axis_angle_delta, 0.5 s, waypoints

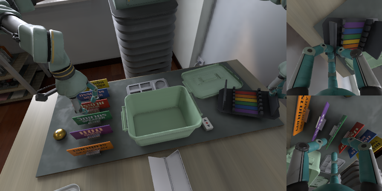R 499 -335 145, -1 0 -100, -100 6 1, 44, tips 0 -30 146, 26 15 147, -26 15 147. L 639 356 123, 0 -1 -100, -10 -99 1, 4, tips 0 9 145, 13 -3 141, 4 -7 142. Base. Camera 863 -173 554, -64 10 -76, 24 97 -7

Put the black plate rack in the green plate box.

right position: 0.0 -0.1 0.0; rotation: -0.08 0.02 -1.00 0.3; gripper: 4.4; index: 0.0 0.0 0.0; middle: 0.0 0.0 0.0
left position: 0.0 0.0 4.0; rotation: -0.97 0.18 0.14 0.1; gripper: 2.6; thumb: 0.0 -2.7 -1.9; index: -2.5 0.9 -1.6; middle: 2.2 2.3 -2.7
base: 0.0 0.0 0.0
